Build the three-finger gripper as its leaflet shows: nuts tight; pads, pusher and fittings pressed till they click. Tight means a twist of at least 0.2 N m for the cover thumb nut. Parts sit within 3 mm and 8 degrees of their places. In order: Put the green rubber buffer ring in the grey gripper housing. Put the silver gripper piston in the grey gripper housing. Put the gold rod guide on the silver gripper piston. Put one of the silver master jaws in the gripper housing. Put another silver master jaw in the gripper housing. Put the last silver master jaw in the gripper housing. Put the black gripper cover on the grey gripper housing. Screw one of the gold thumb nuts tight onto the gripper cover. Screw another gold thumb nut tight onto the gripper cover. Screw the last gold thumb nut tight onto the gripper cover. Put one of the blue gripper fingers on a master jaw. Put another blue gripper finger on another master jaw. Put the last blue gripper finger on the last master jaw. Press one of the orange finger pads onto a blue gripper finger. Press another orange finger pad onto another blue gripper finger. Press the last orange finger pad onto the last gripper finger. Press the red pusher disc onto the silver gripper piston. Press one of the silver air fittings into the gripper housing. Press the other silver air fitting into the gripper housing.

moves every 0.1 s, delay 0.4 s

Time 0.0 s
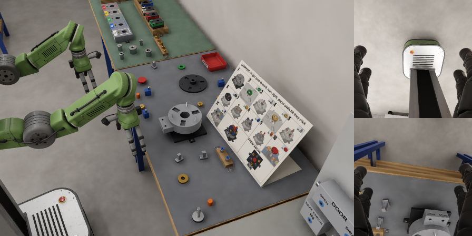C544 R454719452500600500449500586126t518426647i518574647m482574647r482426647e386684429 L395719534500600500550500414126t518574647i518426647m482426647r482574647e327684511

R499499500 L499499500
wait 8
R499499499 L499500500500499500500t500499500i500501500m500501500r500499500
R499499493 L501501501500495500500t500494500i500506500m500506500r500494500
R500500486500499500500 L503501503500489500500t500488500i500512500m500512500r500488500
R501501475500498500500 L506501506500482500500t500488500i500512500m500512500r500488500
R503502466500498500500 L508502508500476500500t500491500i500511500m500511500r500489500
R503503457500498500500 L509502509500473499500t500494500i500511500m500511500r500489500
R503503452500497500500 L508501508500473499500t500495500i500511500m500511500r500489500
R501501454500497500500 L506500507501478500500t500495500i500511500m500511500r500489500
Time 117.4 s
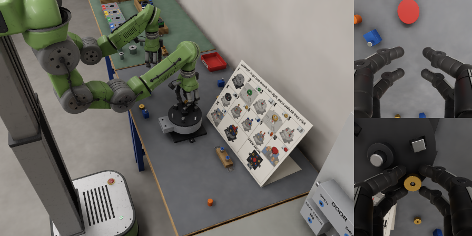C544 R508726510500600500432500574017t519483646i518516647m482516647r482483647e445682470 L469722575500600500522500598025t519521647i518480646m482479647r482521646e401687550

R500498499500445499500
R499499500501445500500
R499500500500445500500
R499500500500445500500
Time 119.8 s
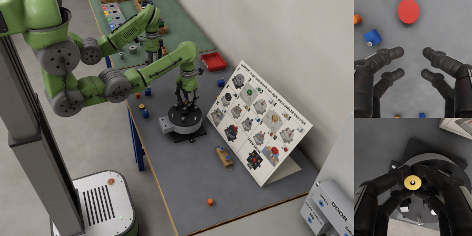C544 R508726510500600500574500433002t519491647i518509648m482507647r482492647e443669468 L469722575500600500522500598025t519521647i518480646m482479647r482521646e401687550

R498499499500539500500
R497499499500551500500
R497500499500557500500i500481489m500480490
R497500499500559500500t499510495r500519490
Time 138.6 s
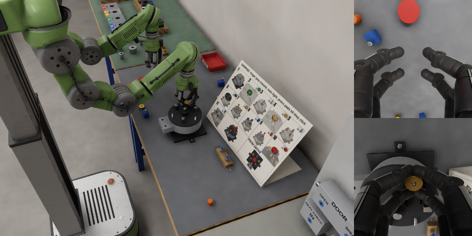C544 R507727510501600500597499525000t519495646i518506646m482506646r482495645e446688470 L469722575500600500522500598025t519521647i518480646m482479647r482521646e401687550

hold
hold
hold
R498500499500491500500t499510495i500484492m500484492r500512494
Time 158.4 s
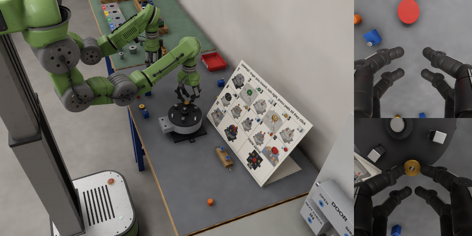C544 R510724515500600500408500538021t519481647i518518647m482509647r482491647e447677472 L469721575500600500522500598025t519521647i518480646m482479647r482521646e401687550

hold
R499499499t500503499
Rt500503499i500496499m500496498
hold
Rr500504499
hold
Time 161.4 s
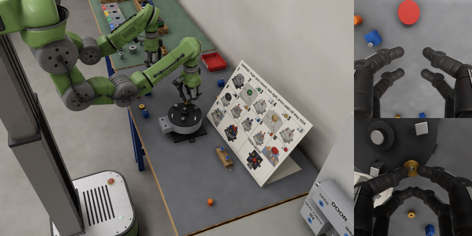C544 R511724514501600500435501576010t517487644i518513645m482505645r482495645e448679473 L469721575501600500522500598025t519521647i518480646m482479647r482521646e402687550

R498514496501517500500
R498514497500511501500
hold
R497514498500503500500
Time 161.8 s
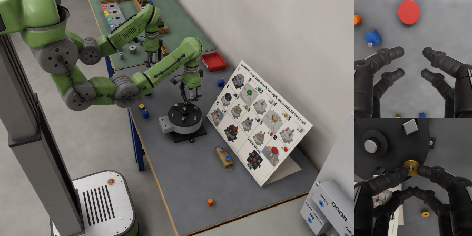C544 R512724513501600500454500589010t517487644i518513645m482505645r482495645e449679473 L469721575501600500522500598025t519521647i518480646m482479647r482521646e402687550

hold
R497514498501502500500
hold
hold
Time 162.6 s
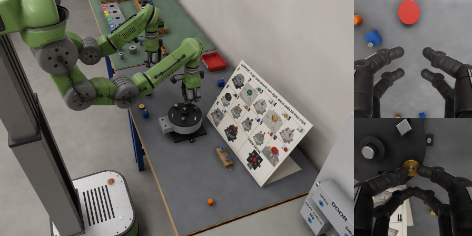C544 R512724512501600500465500594010t516487644i518513645m482505645r482495645e449680472 L469721575501600500522500598025t519521647i518480646m482479647r482521646e402687550

R497474499t501492502i500509502m500516502r500484502
R497479498t501490503r500486502
R499488498m500507501
Ri500502500
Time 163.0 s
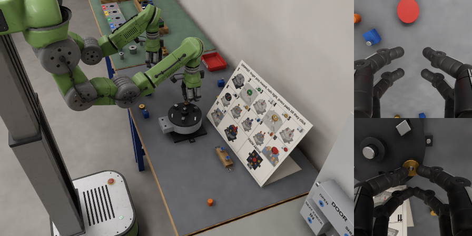C544 R512722512500600500466500594001t517490643i518507643m482506644r482494645e449680472 L470722575500600500522500598025t519521647i518480646m482479647r482521646e402687550

hold
hold
hold
hold
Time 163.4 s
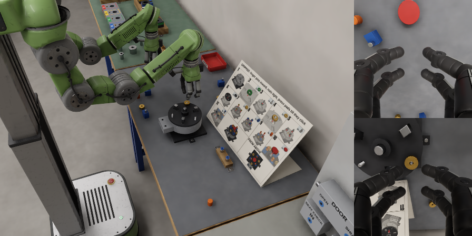C544 R511715512501600501466500594025t518479647i518520647m482520647r482480647e449676472 L469721575501600500522500598025t519521647i518480646m482479647r482521646e401687550

Rt500497501i500503501m500503501r500497501
Rt500485504i500516504m500516504r500485504
Rt500468504i500534504m500535504r500466504
Rt500459501i500545500m500545500r500455500
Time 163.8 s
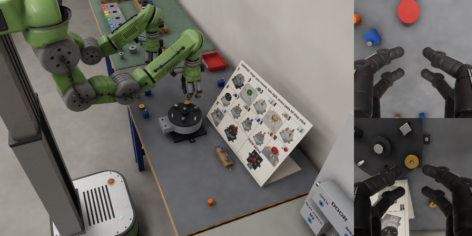C544 R512715512501600500466500594025t518479647i518521647m482521646r482479647e449676472 L469722575500600500522500598025t519521647i518480646m482479647r482521646e401687550

Rt500464497i500540496m500540496r500460496
Rt500477496
Rt500487496i500511497m500511497
hold
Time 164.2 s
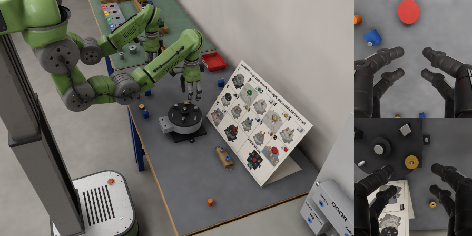C544 R512715512501600501466500594068t518458651i518542651m482542651r482459651e449676472 L469721575501600500522500598025t519521647i518480646m482479647r482521646e401687550

hold
Rt501500500
hold
R499500495500501500500t500510501i500495500m500494500r500506500 L498501496500501500500
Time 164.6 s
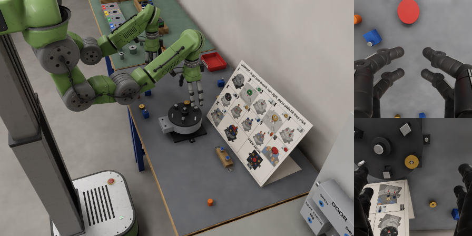C544 R512715512501600501466500594126t518427647i518573647m482573647r482427647e449676472 L469721575500600500522500598025t519521647i518480646m482479647r482521646e401687550

R499500488500503500500t500513500i500489500m500489500r500511500e500502498 L497503491500503500500e496498497
R497500478500506500500t500512500i500489500m500488500r500512500e500503496 L495505482500506500500e492498493
R496500467500509500500t500508500i500489500m500489500r500511500 L493508474500509500500
R496500456500512500500t500506500i500489500m500489500r500511500 L490512465500511500500
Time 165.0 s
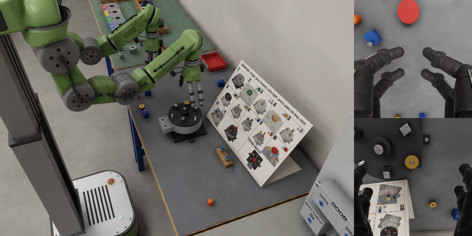C544 R512715512501600501467500594126t519426646i518574647m482574647r482426647e449676472 L469722575501600500522500598025t519521647i518480646m482479647r482521646e401687550

R497499448500515500500i500489500m500489500r500511500 L488516458500514500500
R497499443500516500500t500505500i500489500m500489500r500511500 L487517454500515500500
R497500441500517500500t500506500i500489500m500489499r500511498 L485518453499516500500
R497499442499517501500t500507500i500489496m500489495r500512494 L484518453499516500500
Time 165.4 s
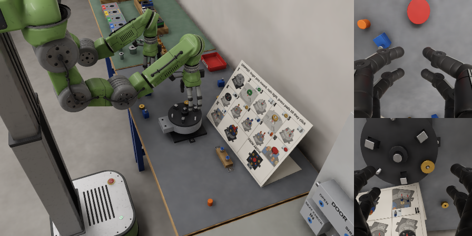C544 R511715504501600500474500597106t519440647i518562647m482561647r482439647e447678468 L468724569500600500529500596025t519521647i518480646m482479647r482521646e398687547

R496499443499517501500t500508500i500489491m500488490r500512489 L484517454499516500500
R496499444499516500500t500508499i500488486m500487485r500513486 L486515458500515500500
R496499445499516500500t500509495i500489487m500489488r500511489 L487514463499513500500
R496500446499516500500t500509492i500490492m500490493r500510494 L489512471499510500500
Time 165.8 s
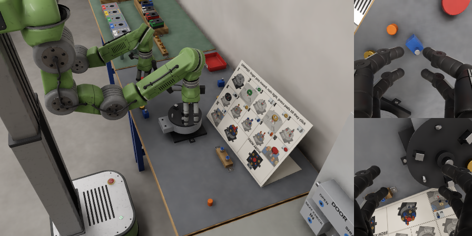C544 R510715478501600501499499600084t519447647i518547647m482546646r482454646e442680458 L462732548500600500551500586025t519521647i518480646m482479647r482521646e390692541

R498500447499517500500t500509489i500490497m500491498r500509498 L493508480499507500500
R499503450499516501500t500512488i500492499m500494499r500506499 L497504489499504500500
R498507457499513501500t500510491m500496499 L498502496
R497511468499510500500t500508495m500498500 L499500499
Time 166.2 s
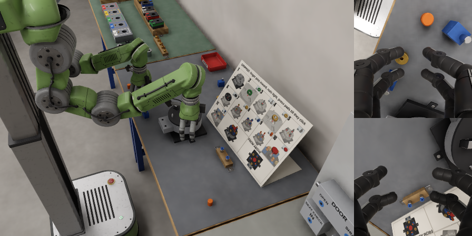C544 R509715455501600501523499597057t519458644i518531633m482530632r482470632e438680450 L457738531500600500568500574025t519521647i518480646m482479647r482521646e383695539

R498511479499507499500t500506498r500501500
R499508488499504500500t500505500
Rt500504500
hold
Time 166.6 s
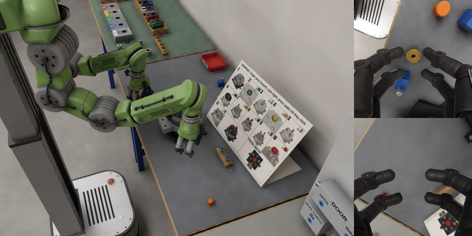C544 R509717436500600501542499591036t518471631i518523631m482524630r482477630e438681445 L456740527500600500571500570025t519521647i518480646m482479647r482521646e382696539

hold
hold
hold
R498499501 L499500501
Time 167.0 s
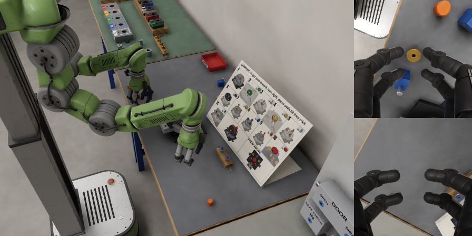C544 R509720431500600500547500588030t518477630i518523631m482523631r482477630e438684443 L456740527500600499571500570025t519521647i518480646m482479647r482521646e382696539

L499500502
hold
R499499501
hold
hold
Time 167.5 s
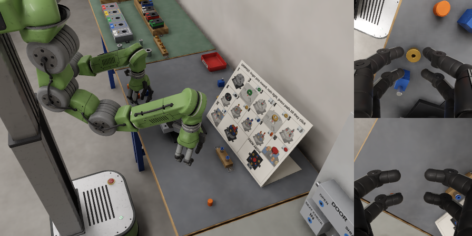C544 R509720431500600500547500588029t518477630i518523631m482523631r482477630e438684443 L456740527500600499571501570025t519521647i518480646m482479647r482521646e382696539

L499505499
L499510498
L499513499
L500513499500501499500
L499512500
L499509499
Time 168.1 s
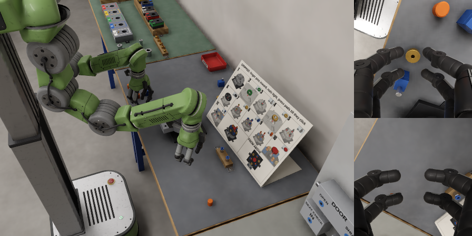C544 R509720431500600500547500588029t518477630i518523631m482523631r482477630e438684443 L456741527500600499571500570025t519521647i518480646m482479647r482521646e382696539

L499505500
hold
hold
Lt500497500i500502500m500503500r500498500
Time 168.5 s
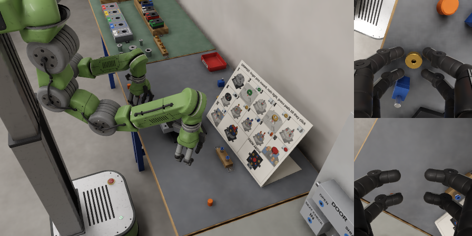C544 R509720431500600500547500588029t518477630i518523631m482523631r482477630e438684443 L456746526500600500572500570025t519521647i518480646m482479647r482521646e381698539

Lt500495500i500504500m500505500r500496500
hold
Lt500495500i500504500m500505500r500496500
Lt500495500i500504500m500505500r500495500
Lt500495500m500505500
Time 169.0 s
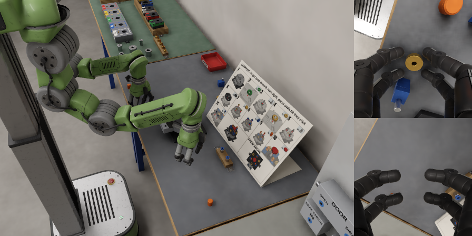C544 R509720431500600500547500588029t518477630i518523631m482523631r482477630e438684443 L456748526500600499572500570025t519520647i518480646m482479647r482521646e381698539

Lt500495500i500504500m500505500r500495500
Lt500495500i500504500m500505500r500495500
Lt500495500i500504500m500505500r500495500
Lt500495500i500504500m500505500r500495500
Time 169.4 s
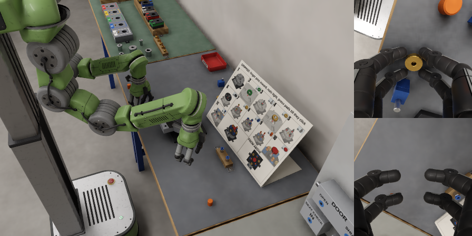C544 R509720431500600500547500588029t518477630i518523631m482523631r482477630e438684443 L456748526501600500572500570016t519515647i518484646m482484647r482517646e381698539

L498500500t500495500i500504500m500505500r500495500
L498499501i500504500r500495500
Li500505500
Li500505500
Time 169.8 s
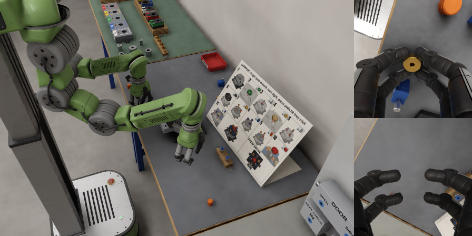C544 R509720431500600500547500588029t518477630i518523631m482523631r482477630e438684443 L456748526501600500572500570005t519509647i518488646m482491647r482510647e381698539

Lt500495498i500506498m500507497r500494497
Lt500491496i500511494m500514494r500487494
Lt500487494i500516492m500519491r500483492
Lt500487493i500517491m500520490r500481490
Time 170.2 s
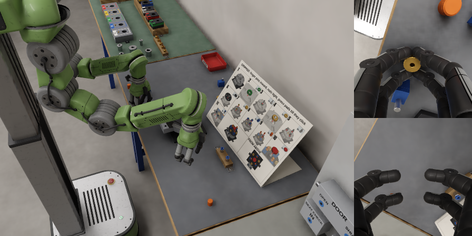C544 R509720431500600500547500588029t518477630i518523631m482523631r482477630e438684443 L456747526500600500572500570000t519506647i518491647m482493647r482507647e381698539

hold
Lt499489494i500516492m500518491r500483491
L499498500t499488494i500518491m500520490r500481490
L500494500500499500500t499487493m500520489
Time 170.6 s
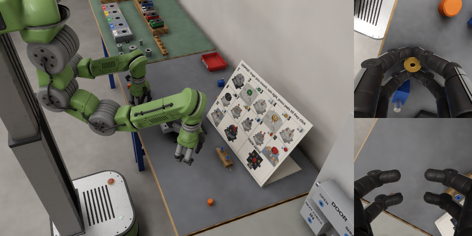C544 R509720431500600500547500588029t518477630i518523631m482523631r482477630e438684443 L456747526500600500572500570000t519504647i518493646m482495647r482506647e380698539

L500489500500498500500
L500482500500496500500t500488494
L500474499500492500500
L504465496500485500500
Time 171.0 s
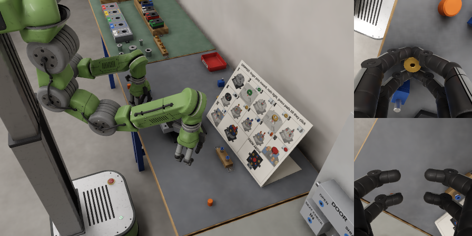C544 R509720431500600500547500588029t518477630i518523631m482523631r482477630e438684443 L456747526500600500572500570000t519503646i518493646m482495647r482506647e381698539

L510458492500477500500
L518459487500469500500
L524464483500463501500
L527474479500460501500
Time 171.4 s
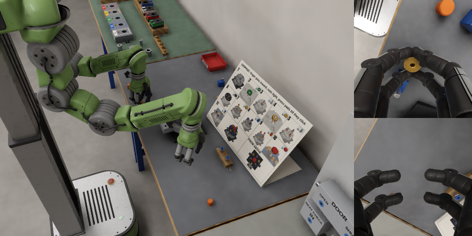C544 R509720431500600500547500588029t518477630i518523631m482523631r482477630e438684443 L456740526501600500567500574000t519503646i518493646m482495647r482506647e382697539

L527482477500459500500
L527489476499459500500
L527492477499459499500
L526496476499459499500
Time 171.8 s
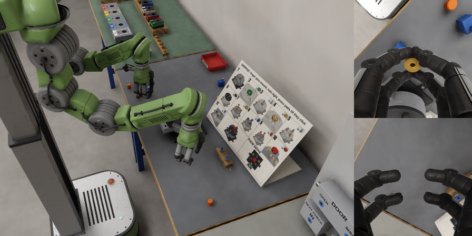C544 R509720431500600500547500588029t518477630i518523631m482523631r482477630e438684443 L463724521501600500532500595000t519503646i518493646m482495647r482506647e393689536

L525498475500459499500
L525499475500460499500
L524500477499461499500
L521500481499465499500
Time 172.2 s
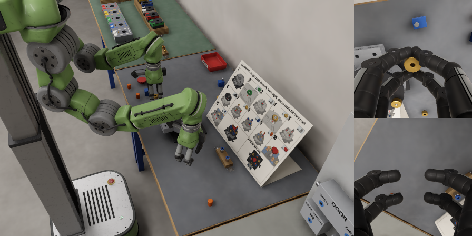C544 R509720431500600500547500588029t518477630i518523631m482523631r482477630e438684443 L474719513500600500480500598000t519503646i518493646m482495647r482506647e406684531

L518499484499470499500
L513498489499478499500
L508499493499485499500
L503499497500492499500
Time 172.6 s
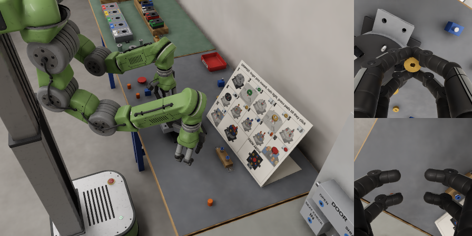C544 R509720431500600500547500588029t518477630i518523631m482523631r482477630e438684443 L487719502499600501425499566000t519503646i518493646m482495647r482506647e418683525

Le496487501
hold
hold
Le495487503
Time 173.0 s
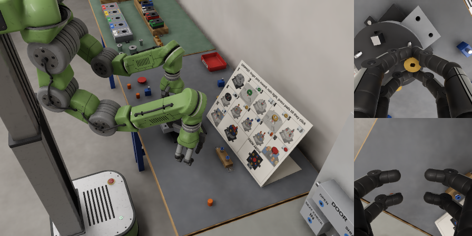C544 R509720431500600500547500588029t518477630i518523631m482523631r482477630e437684443 L493719496499600500407499536000t519503646i518493646m482495647r482506647e425682521

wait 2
L498500497
L497501494
L496504492
L496506492
